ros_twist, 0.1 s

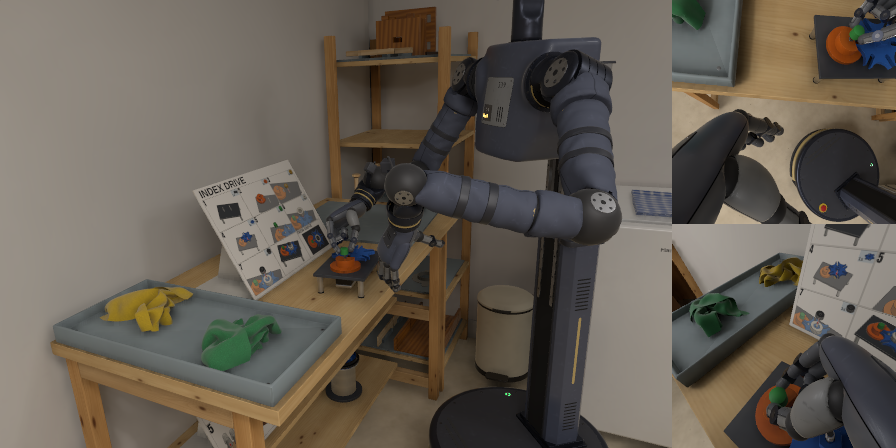R 524 28 955, 9 70 -71, 98 -19 -7, 7, tips 15 31 124, 16 62 126, 7 44 65, -10 42 58, -22 40 53. L 425 265 999, -68 -35 -64, -73 27 63, 96, tips 15 12 123, 21 -106 124, 4 -106 125, -13 -107 122, -28 -104 102. Base. Camera 749 1161 1375, -17 -94 -30, -98 19 -5

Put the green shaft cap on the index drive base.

right_twist: {linear: {x: -0.003, y: 0.003, z: -0.021}, angular: {x: 0.00, y: 0.00, z: 0.00}}
right_gripper: {position: 0.000}
right_thumb: {thumb_x: 0.000, thumb_y: 0.000, thumb_z: 0.000}
right_index: {index_x: 0.000, index_y: 0.000, index_z: 0.000}
right_middle: {middle_x: 0.000, middle_y: 0.000, middle_z: 0.000}
right_ring: {ring_x: 0.000, ring_y: 0.000, ring_z: 0.000}
right_little: {little_x: 0.000, little_y: 0.000, little_z: 0.000}
left_twist: {linear: {x: 0.000, y: 0.000, z: 0.000}, angular: {x: 0.00, y: 0.00, z: 0.00}}
left_gripper: {position: 0.096}
left_thumb: {thumb_x: 0.000, thumb_y: 0.000, thumb_z: 0.000}
left_index: {index_x: 0.000, index_y: 0.000, index_z: 0.000}
left_middle: {middle_x: 0.000, middle_y: 0.000, middle_z: 0.000}
left_ring: {ring_x: 0.000, ring_y: 0.000, ring_z: 0.000}
left_little: {little_x: 0.000, little_y: 0.000, little_z: 0.000}
cmd_vel: {linear: {x: 0.000, y: 0.000}, angular: {z: 0.00}}
